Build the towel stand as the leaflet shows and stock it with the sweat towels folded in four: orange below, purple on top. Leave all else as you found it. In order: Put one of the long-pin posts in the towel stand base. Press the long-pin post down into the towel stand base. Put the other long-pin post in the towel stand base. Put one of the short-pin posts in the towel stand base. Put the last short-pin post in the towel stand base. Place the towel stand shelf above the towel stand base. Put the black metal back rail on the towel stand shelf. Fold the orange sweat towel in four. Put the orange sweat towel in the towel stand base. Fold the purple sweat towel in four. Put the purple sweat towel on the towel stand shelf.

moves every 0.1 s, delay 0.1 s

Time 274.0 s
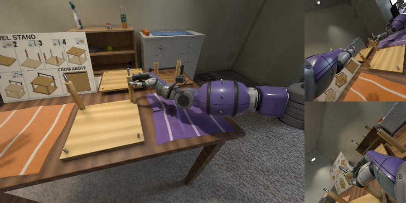C540 R477557351401498489489493599016t515529625i522560626m503561625r488557622e587542296 L387537290518593534456538419029t556396574i527357597m505347602r483355598e375539194 E488540

Rt499511497i499492498m500499500r500498499
Rt499500500i500499500m500499500r500499500
Rt500499500i500501500m500501500r500501500
Rt500499500i500502500m500502500r500502500
Rt500499500i500502500m500503500r500503500
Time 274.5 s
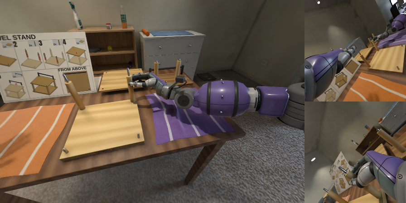C540 R477557351401498489489493599019t515527626i522561626m503561626r487558622e587542296 L387537290518593534456538419029t556396574i527357597m505347602r483355598e375539194 E488540

Rt500498500i500503500m500504500r500503500
Rt500494499i500508499m500508500r500509500
Rt500490499i500512499m500512500r500513500
Rt500490499i500512499m501512500
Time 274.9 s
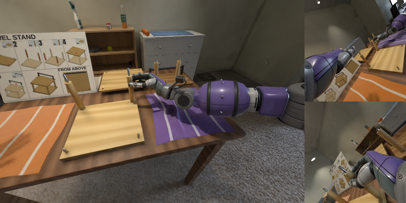C540 R477557351401498489489493599026t515525625i521566626m503566626r487563622e587542296 L387537290518593534456538419029t556396574i527357597m505347602r483355598e375539194 E488540

Rt500494500m501507500r500510500
hold
hold
hold
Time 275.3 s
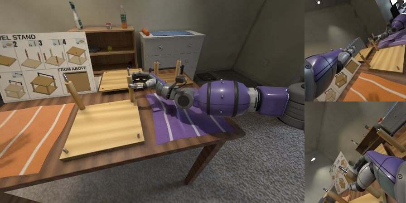C540 R477557351401498489489493599047t515515625i522578625m504577626r487577622e587542296 L387537290518593534456538419029t556396574i527357597m505347602r483355598e375539194 E488540

hold
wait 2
R510500501
R521500502
R532500504
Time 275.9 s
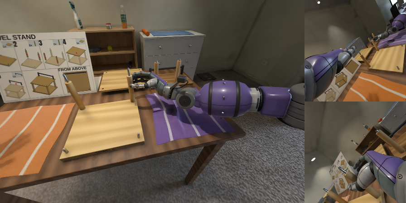C540 R481557352401498489489493599047t515515625i522578625m504577626r487578622e590541294 L387537290518593534456538419029t556396574i527357597m505347602r483355598e375539194 E488540

R537499505
R541500507499504500500e521490484
R542500509499508500500e522494481
R540500510499510500500e521498481
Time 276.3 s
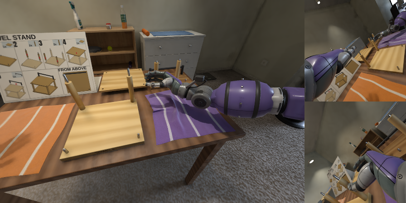C540 R498557355400498495495494600047t515515625i522578625m504577626r487578622e599538287 L387537290518593534456538419029t556396574i527357597m505347602r483355598e375539194 E488540

R539500512498511500500e519499481
R540500514498512500500e517499482
R539499515498511500500e514498484
R538501516498511500500e511498486
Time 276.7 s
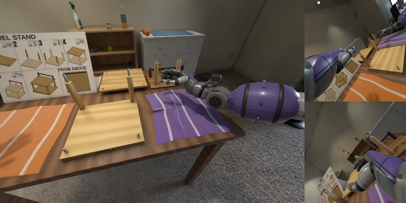C540 R513557360400498509510497599047t515515625i522578625m504577626r487578622e605538281 L387536290518593534456538419029t556396574i527357597m505347602r483355598e375539194 E488540

R537499518499511500500
R536500519499511500500
R535501521498512500500
R533501521498512499500
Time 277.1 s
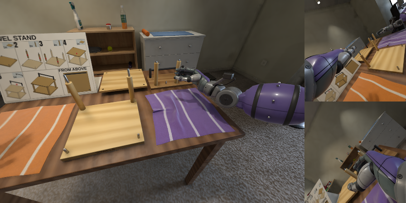C540 R528557368403499525525499597047t515515625i522578625m504577626r487578622e609538276 L387537291518593534456538419029t556396574i527357597m505347602r483355598e375540194 E488540

R533502521499511499500
R533503525501511499500
R531504530502511499500
R524504532503511499500e490502514
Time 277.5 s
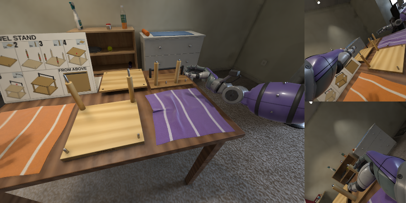C540 R542558379409500541541499591047t515515625i522578625m504577626r487578622e610538275 L387537290518593534456538419029t556396574i527357597m505347602r483355598e375540194 E488540

R515503530503510499500e487501517
R500501524
R487499517
R481500511500501500500
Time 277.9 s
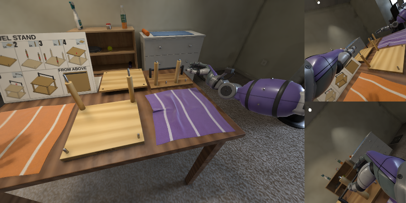C540 R546559390413500550550495587047t515515625i522578625m504578626r487578622e605539281 L387537290517593534456538419029t556396574i527357597m505347602r483355598e375539194 E488540

R482500507
R490501503
hold
R500500500
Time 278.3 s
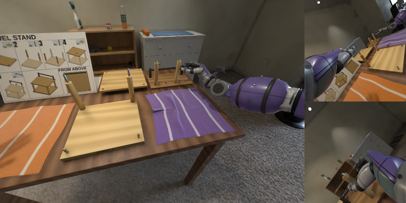C540 R541559393414500551551495586047t515515625i522578625m504578626r487578622e601539286 L387537290518593534456538419029t556396574i527357597m505347602r483355598e375539194 E488540

hold
R499500500
R497500501
R495500502
R493499504
